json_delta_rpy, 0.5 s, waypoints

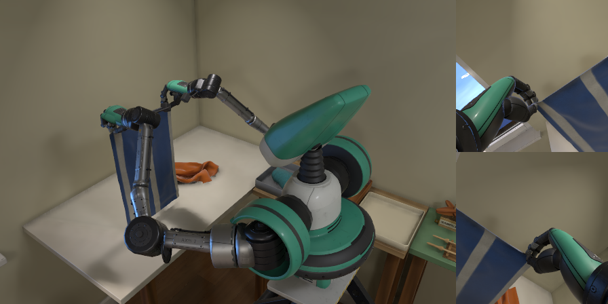R 665 -97 468, 53 3 -85, 85 5 53, 0, tips 16 44 122, 23 55 124, 6 55 124, -10 43 56, -22 42 51. L 664 143 468, 53 -3 -85, -85 4 -53, 0, tips 15 -43 122, 23 -56 124, 6 -54 123, -10 -43 56, -22 -42 51. Base. Camera -325 833 1072, 52 -68 -51, -79 -61 0

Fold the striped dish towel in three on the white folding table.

{"right": {"position": {"x": -45.4, "y": 0.1, "z": 8.4}, "rotation": {"roll": 0.2, "pitch": 0.3, "yaw": -0.5}, "thumb": {"thumb_x": 0.0, "thumb_y": 6.7, "thumb_z": -2.4}, "index": {"index_x": -0.7, "index_y": -4.1, "index_z": -1.5}, "middle": {"middle_x": -0.5, "middle_y": -3.1, "middle_z": -1.5}, "ring": {"ring_x": 0.3, "ring_y": -0.2, "ring_z": -0.2}, "little": {"little_x": 0.4, "little_y": 0.1, "little_z": 0.2}}, "left": {"position": {"x": -44.2, "y": 0.8, "z": 7.1}, "rotation": {"roll": 0.2, "pitch": 0.6, "yaw": 0.4}, "thumb": {"thumb_x": 1.3, "thumb_y": -6.5, "thumb_z": -2.6}, "index": {"index_x": -0.9, "index_y": 4.6, "index_z": -1.6}, "middle": {"middle_x": -0.2, "middle_y": 1.7, "middle_z": -0.9}, "ring": {"ring_x": -0.4, "ring_y": 0.4, "ring_z": -0.5}, "little": {"little_x": 0.4, "little_y": 0.0, "little_z": 0.0}}, "base": {"forward": -0.1, "left": 0.0, "turn_left": 0.0}}
